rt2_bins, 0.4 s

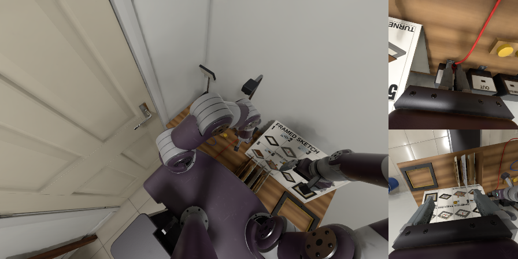R 321 -201 333, 0 0 -100, 0 100 0, 94. L 481 56 60, 42 0 -91, 1 100 0, 11. Base. Camera -11 41 929, 33 30 -90, 67 -74 0

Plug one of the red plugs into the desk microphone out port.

0 128 128 128 128 128 128 0 131 124 125 127 127 127 254 128 128 128
